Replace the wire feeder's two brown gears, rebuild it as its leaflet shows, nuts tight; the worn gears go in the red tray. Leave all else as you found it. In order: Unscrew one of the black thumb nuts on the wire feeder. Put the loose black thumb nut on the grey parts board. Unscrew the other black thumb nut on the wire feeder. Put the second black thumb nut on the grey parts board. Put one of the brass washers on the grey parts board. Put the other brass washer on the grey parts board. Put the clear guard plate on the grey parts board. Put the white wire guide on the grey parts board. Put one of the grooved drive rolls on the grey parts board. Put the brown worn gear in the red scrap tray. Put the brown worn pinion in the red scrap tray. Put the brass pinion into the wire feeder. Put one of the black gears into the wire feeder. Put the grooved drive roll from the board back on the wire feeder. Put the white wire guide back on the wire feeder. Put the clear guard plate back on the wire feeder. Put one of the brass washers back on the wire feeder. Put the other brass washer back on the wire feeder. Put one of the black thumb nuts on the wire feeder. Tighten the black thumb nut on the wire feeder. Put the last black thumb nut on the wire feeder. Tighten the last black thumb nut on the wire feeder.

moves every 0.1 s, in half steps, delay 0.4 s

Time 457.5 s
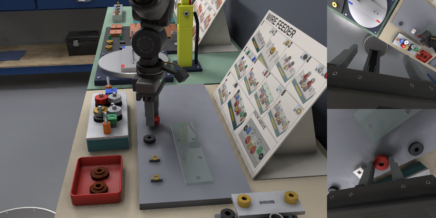C528 R491618456500600500478500403035e482512406 L456519528500600500539500408110e401432564

R452464496e499474490
R443478495
R438486492
R438486492
R438488492
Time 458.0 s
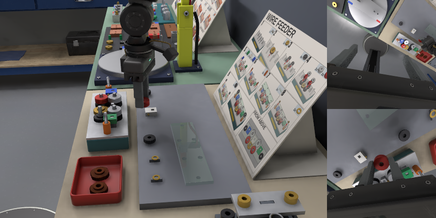C528 R483605455500600500478500403035e481505402 L456519528500600500539500408110e401432564

R437492495
R439500494
R445508494
R465516498
R485518499
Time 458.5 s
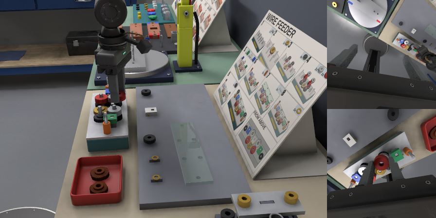C528 R467601453500600500477500403035e481505402 L456519528500600500539500408110e401432564

R498512501
hold
R500500500
hold
hold
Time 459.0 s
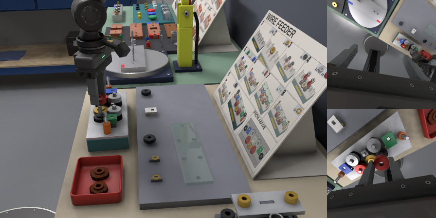C528 R458604453500600500478500403035e481508404 L456519528500600500539500408110e401432564

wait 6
R500500500
R500502500e501498502
R500504500
R500506500
R498506501
R500506500
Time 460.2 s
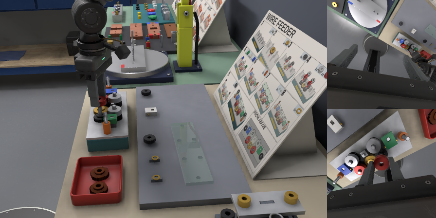C528 R458605453500600500478500403035e481508404 L456519528500600500539500408110e401432564

R500506500
R500506500
R500506500
R500506500
R500506500
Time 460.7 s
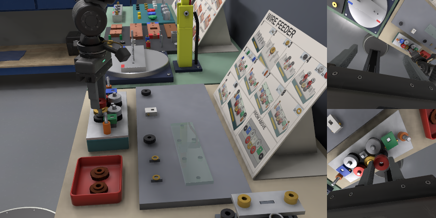C528 R458606452500600500478500403035e481510404 L456519528500600500539500408110e401432564

R500506500
R500506500
R500506500
R498506501
R498506501
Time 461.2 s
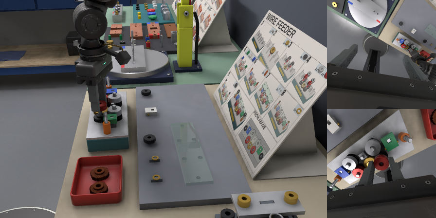C528 R458608452500600500478500403035e481511404 L456519528500600500539500408110e401432564

R498506501
R500506500
R500506500
R500506500
R500506500
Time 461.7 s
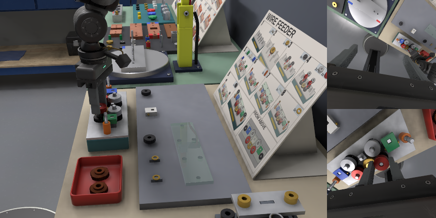C528 R458610452500600500478500403034e481513404 L456519528500600500539500408110e401432564

R500506500
R500506500
R500506500
R500498500
hold
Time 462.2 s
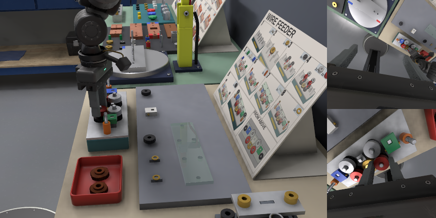C528 R458612452500600500478500403034e481514404 L456519528500600500539500408110e401432564

hold
R498500501
hold
hold
hold
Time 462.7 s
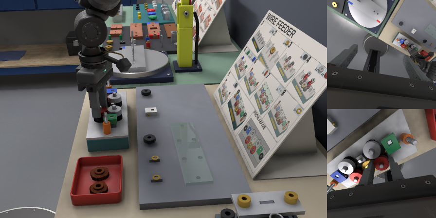C528 R458612452500600500478500403034e481514404 L456519528500600500539500408110e401432564

hold
hold
hold
hold
R500500500500500500514
R500500500500500500508
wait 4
R498490501
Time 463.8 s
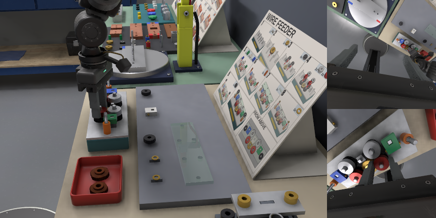C528 R458612452500600500478500403046e481514404 L456519528500600500539500408110e401432564

R498478501
R500460500
R503450503500496500500
R511458507500484500500
R519476512500472500500
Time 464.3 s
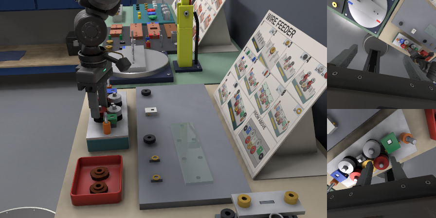C528 R458610452500600500478500403042e481513404 L456519528500600500539500408110e401432564

R524488515500466500500
R524490515500464500500
R524492515500466500500
R522494515500464500500
R522498513500464500500e504490511
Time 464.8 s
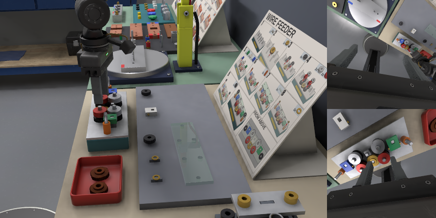C528 R461602454500600500494500400042e481506404 L456519528500600500539500408110e401432564

R519502510500464500500
R519506510500466500500
R517506513500466500500
R517506513500464500500
R517504513500464500500
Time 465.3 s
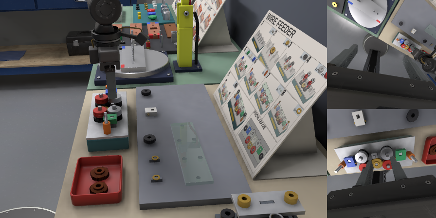C528 R467601458500600500526500403042e482504406 L456519528500600500539500408110e401433564

R519504512500464500500
R519506512500464500500
R519506512500464500500
R519506512502466499500
R517506513502466499500
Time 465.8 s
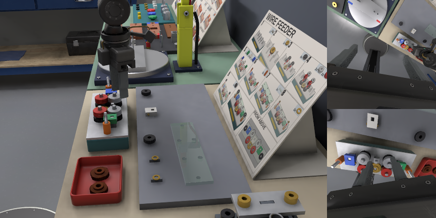C528 R472603461500600500555500416042e483505409 L456519528500600500539500408110e401433564

R517506511500466500500
R517504511499464498500e504494518
R517504513499464498500
R519506512500464500500
R519506512500466500500
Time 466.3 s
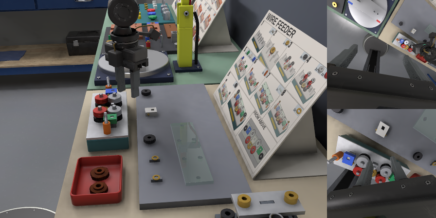C528 R476604464499600500578500437042e483506411 L456519528500600500539500408110e401433564

R519506510500466500500
R517506511500464500500
R517506513500464500500
R517508513500466500500
R520518514500464500500
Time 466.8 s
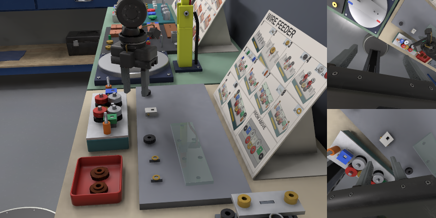C528 R481606467500600500594500465042e484505415 L456519528500600500539500408110e401433564

R522530513502464499500
R522536515502464499500
R522536513500468500500e502514525
R514546510500480500500 Le503498501
R504554505
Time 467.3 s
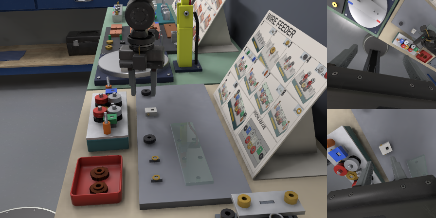C528 R486610470500600500600500497042e485507419 L456519528500600500539500408110e401433564

R500548500
R499534498
R502514499
hold
hold
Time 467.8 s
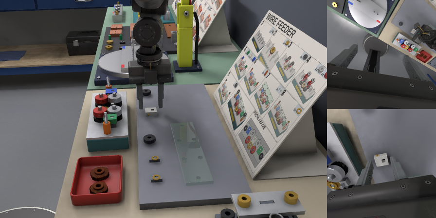C528 R489622472499600500599501512042e485514425 L456519528500600500539500408110e401433564

hold
hold
R500500500500498500495
hold
hold
hold
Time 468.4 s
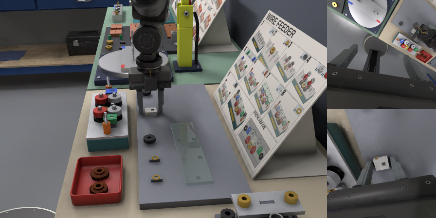C528 R489623472500600500599500512042e485515425 L456519528500600500539500408110e401433564

R498500501500500500495
hold
R500500500500500500495
hold
R500498500500500500495
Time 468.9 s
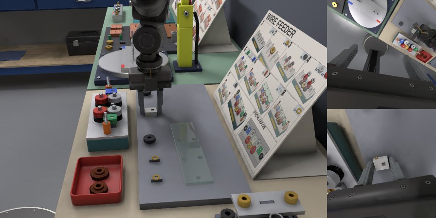C528 R489624472500600500599500513032e485515425 L456519528500600500539500408110e401433564

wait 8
R500492500
R500480500
R497462499
R493450498
R479446495
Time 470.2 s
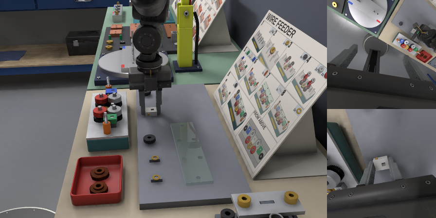C528 R489623472500600500599500513031e485515425 L456519528500600500539500408110e401433564

R466448489
R460448484
R458454483
R450468479
R443482478
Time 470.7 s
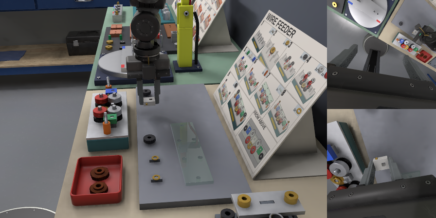C528 R486613472500600500599500513031e485507421 L456519528500600500539500408110e401433564

R438488475
R441492477
R446504479500502500500
R454518484e501512504
R473524490
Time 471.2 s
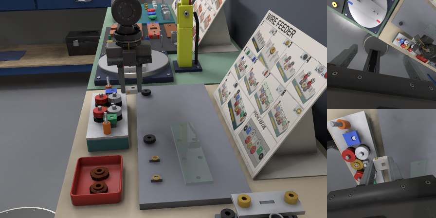C528 R474604466500600500599500513031e484503415 L456519528500600500539500408110e401433564

R490522497
R500514500
hold
hold
hold
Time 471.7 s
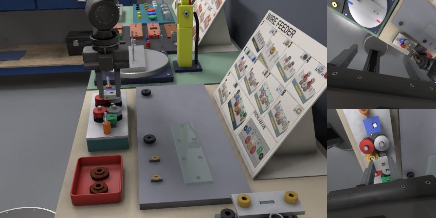C528 R463607462500600500599500512031e484506415 L456519528500600500539500408110e401432564

hold
hold
hold
hold
hold
R498500501
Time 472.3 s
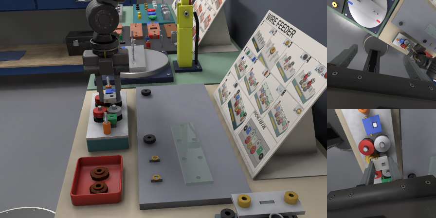C528 R463608462500600500599500512031e484506415 L456519528500600500539500408110e401432564

R499502503
hold
R501504502
R501504502
R501506502
R500506500
R500508500
R500508500
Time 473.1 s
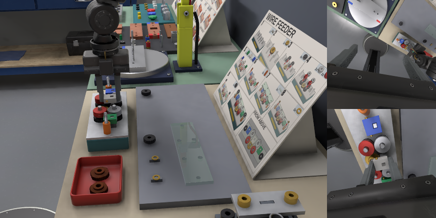C528 R463609463500600500599500512031e484507415 L456519528500600500539500408110e401432564

R500508500
R500500500
hold
hold
hold
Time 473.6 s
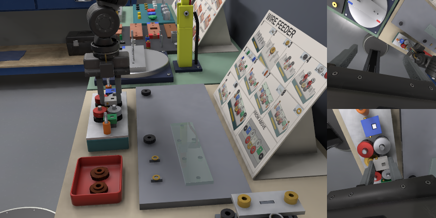C528 R463610463500600500599500512031e484508415 L456519528500600500539500408110e401432564

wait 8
R497500499
R497498499
hold
R500500500
R500502500
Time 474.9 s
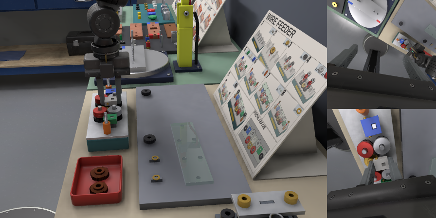C528 R463610463500600500599500512031e484508415 L456519528500600500539500408110e401432564

R500504500
R500504500
R499504498
R499504498
R500504500
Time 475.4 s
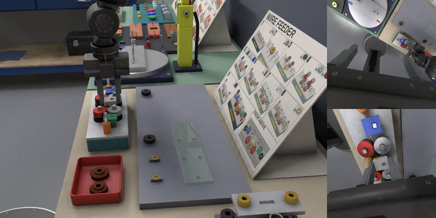C528 R463610463500600500599500512031e484509415 L456519528500600500539500408110e401432564

R500506500
R500506500
R500504500
R500504500
R500504500
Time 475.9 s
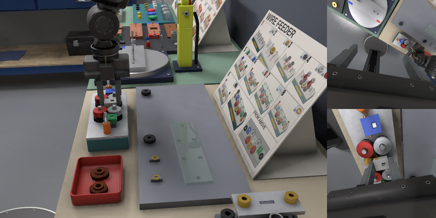C528 R463611463500600500599500512031e484510415 L456519528500600500539500408110e401432564

R498506501
R498506501
R500500500
hold
hold
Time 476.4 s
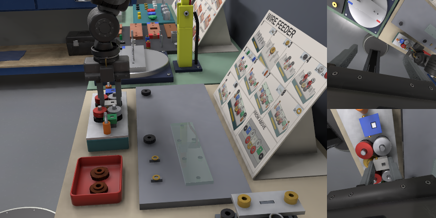C528 R463613463500600500599500512031e484511415 L456519528500600500539500408110e401432564

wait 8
R498500501500500500514
R498500501500500500509
hold
hold
hold
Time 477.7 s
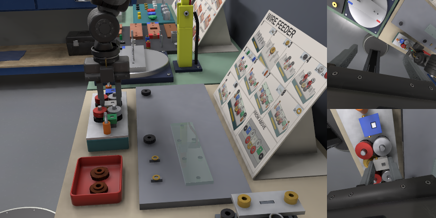C528 R463613463500600500599500512031e484511415 L456519528500600500539500408110e401432564

hold
R500488500
R502474499
R507458495500500500504
R516450490498500501507
R538458480
R559474468500500500512
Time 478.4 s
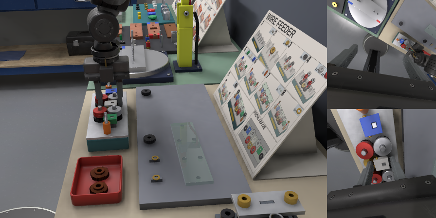C528 R463611463500600500599500512040e484509415 L456519528500600500539500408110e401432564

R568492459
R569504454500500500503
R567510451
R565512451500500500504e485498459
R564514452
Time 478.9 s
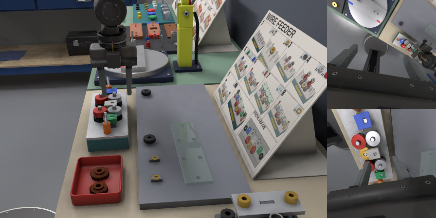C528 R472602458500600500599500512052e482502405 L456519528500600500539500408110e401432564

R564514452499500498504
R563516450
R565516449500500500503
R565514449
R563516450
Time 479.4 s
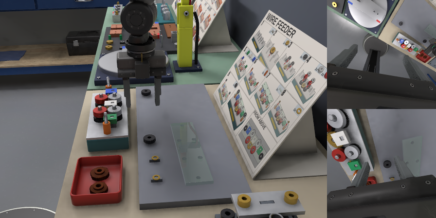C528 R489605445499600500599501512063e478502395 L456519528500600500539500408110e401433564

R559524456
R554536460
R542548468499500498500
R529556479499500498504
R514548491
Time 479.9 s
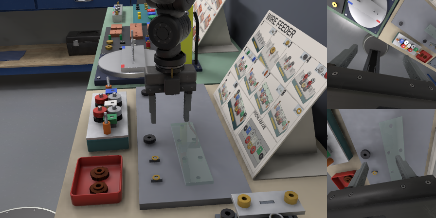C528 R505609432499600500599501512066e477505392 L456519528500600500539500408110e401433564

R503534497
R498516501
hold
hold
hold
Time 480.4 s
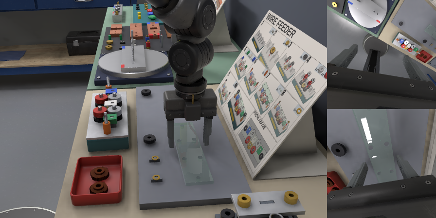C528 R513621426499600500599501512070e478513396 L456519528500600500539500408110e401433564

R500500500500500500503
hold
R500500500500500500495
hold
hold
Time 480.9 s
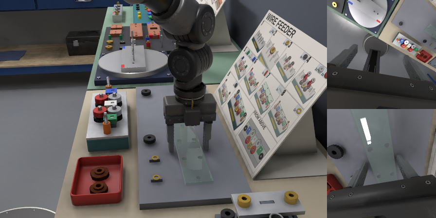C528 R513623426500600500599500512070e478513396 L456519528500600500539500408110e401433564

hold
hold
hold
hold
hold
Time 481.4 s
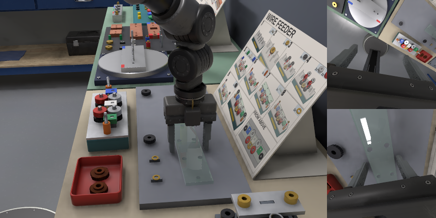C528 R513623426500600500599500512068e478513396 L456519528500600500539500408110e401433564

R500500500500500500495
R502502499
R502502499500500500494
R502502499500500500494
R500500500500500500494
R500498500500500500494
hold
R500498500
R500500500500500500494
